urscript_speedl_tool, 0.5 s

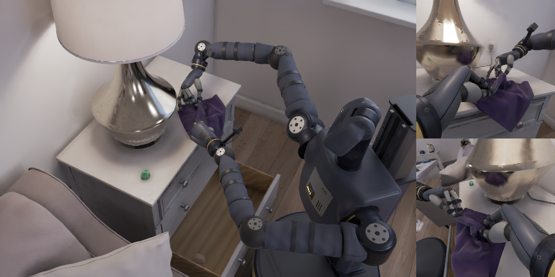R -33 1221 1262, 32 74 -59, -88 0 -48, 0, tips 18 43 123, 26 53 126, 5 44 123, -13 112 120, -28 74 109. L -6 1223 1140, 2 60 80, 80 46 -37, 0, tips 14 -42 126, 25 -48 125, 6 -52 128, -10 -43 56, -22 -42 51. Camera 2007, 1 75 66, 100 -1 0

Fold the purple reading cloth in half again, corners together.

speedl(in_tool([-0.016, 0.002, 0.019, 0.01, -0.14, -0.02]), a=5) # right
rq_move(255) # right
set_thumb([0.000, 0.000, 0.000]) # right
set_index([0.000, 0.000, 0.000]) # right
set_middle([0.000, 0.000, 0.000]) # right
set_ring([0.000, 0.000, 0.000]) # right
set_little([0.000, 0.000, 0.000]) # right
speedl(in_tool([0.000, 0.000, 0.000, 0.00, 0.00, 0.00]), a=5) # left
rq_move(255) # left
set_thumb([0.000, 0.000, 0.000]) # left
set_index([0.000, 0.000, 0.000]) # left
set_middle([0.000, 0.000, 0.000]) # left
set_ring([0.000, 0.000, 0.000]) # left
set_little([0.000, 0.000, 0.000]) # left
